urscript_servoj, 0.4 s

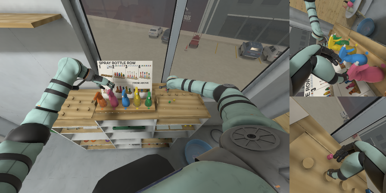R joints 49 60 -64 74 51 -62 90, 572 -440 55, 2 -9 -100, 87 -50 7, 29, tips 13 19 104, 20 60 105, 5 60 105. L joints 63 19 -26 65 107 -102 -47, 565 17 229, 32 -13 -94, 37 93 0, 33, tips 12 -17 104, 18 -62 105, 4 -62 105. Torso joints 342. Base. Head -21 46. Camera 89 -31 631, 62 -25 -74, -36 -93 1
servoj([0.8482, 1.0541, -1.1136, 1.2911, 0.8930, -1.0831, 1.5779]) # right
rq_move(163) # right
set_thumb([0.013, 0.019, 0.104]) # right
set_index([0.020, 0.060, 0.105]) # right
set_middle([0.005, 0.060, 0.105]) # right
servoj([1.1074, 0.3256, -0.4511, 1.1399, 1.8735, -1.7817, -0.8269]) # left
rq_move(151) # left
set_thumb([0.012, -0.017, 0.104]) # left
set_index([0.018, -0.062, 0.105]) # left
set_middle([0.004, -0.062, 0.105]) # left
set_torso([0.342])
set_base([0.000, 0.000, 0.0000])
set_head([-0.3732, 0.7998])

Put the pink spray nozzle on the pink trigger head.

servoj([0.9319, 0.9283, -1.0883, 0.9313, 1.0821, -0.9658, 1.3291]) # right
rq_move(162) # right
set_thumb([0.013, 0.018, 0.104]) # right
set_index([0.020, 0.061, 0.105]) # right
set_middle([0.006, 0.061, 0.105]) # right
servoj([1.1058, 0.3269, -0.4515, 1.1456, 1.8747, -1.7825, -0.8232]) # left
rq_move(150) # left
set_index([0.018, -0.062, 0.106]) # left
set_base([0.000, 0.000, -0.0003])
